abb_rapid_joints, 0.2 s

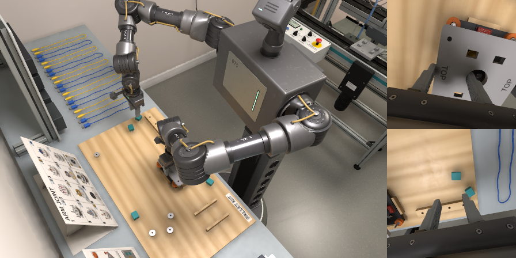R joints 96 51 -123 119 -63 -10 -34, 420 -353 157, 0 0 -100, 14 -99 0, 42. L joints 82 -8 -115 96 -67 -10 111, 386 -30 96, 0 0 -100, -99 -14 0, 61. Torso joints 905. Base. Camera 715 571 1250, -35 -51 -79, -87 49 7
T_ROB_R: MoveAbsJ [96.1,51.0,-123.0,118.6,-63.1,-10.1,-33.8], vmax, fine, tool0;
T_ROB_R: g_MoveTo 42.2;
T_ROB_L: MoveAbsJ [81.9,-8.2,-114.8,95.7,-67.3,-10.2,111.3], vmax, fine, tool0;
T_ROB_L: g_MoveTo 60.7;
Set_torso [905.1];
Set_base [0.0,0.0,0.0];

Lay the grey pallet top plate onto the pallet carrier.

T_ROB_R: MoveAbsJ [96.2,50.9,-123.0,118.7,-63.3,-10.0,-33.6], vmax, fine, tool0;
T_ROB_L: MoveAbsJ [80.6,-11.0,-115.3,90.9,-66.4,-9.5,109.7], vmax, fine, tool0;
T_ROB_L: g_MoveTo 50.7;
